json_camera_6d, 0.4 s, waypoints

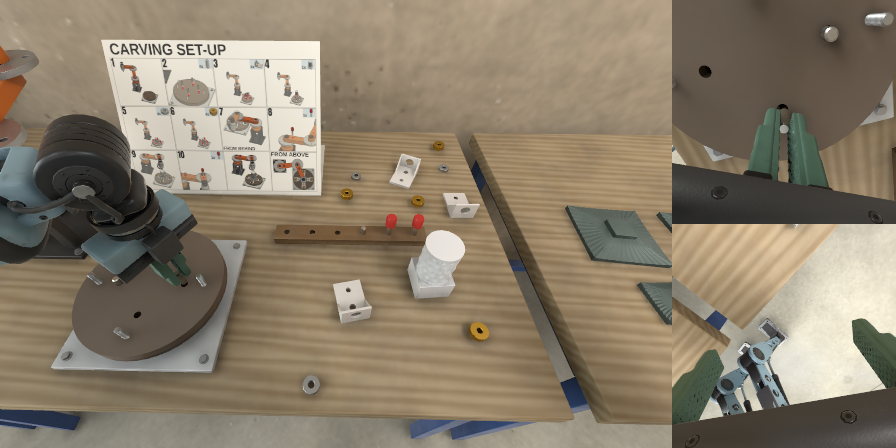R 482 138 232, 0 65 76, 82 44 -37, 110. L -241 74 445, 0 64 77, 52 -66 55, 9. Base. Head 0 50. Camera 470, 0 -64 -77
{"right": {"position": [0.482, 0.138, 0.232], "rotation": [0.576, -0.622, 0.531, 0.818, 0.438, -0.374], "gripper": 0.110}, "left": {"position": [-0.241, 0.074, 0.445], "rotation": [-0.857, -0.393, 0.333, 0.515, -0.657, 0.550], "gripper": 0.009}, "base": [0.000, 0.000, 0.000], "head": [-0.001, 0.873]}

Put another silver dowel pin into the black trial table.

{"right": {"position": [0.481, 0.137, 0.232], "rotation": [0.576, -0.622, 0.530, 0.818, 0.437, -0.374], "gripper": 0.110}, "left": {"position": [-0.243, 0.081, 0.453], "rotation": [-0.853, -0.400, 0.335, 0.521, -0.656, 0.546], "gripper": 0.000}, "base": [-0.001, 0.000, 0.000], "head": [0.001, 0.873]}
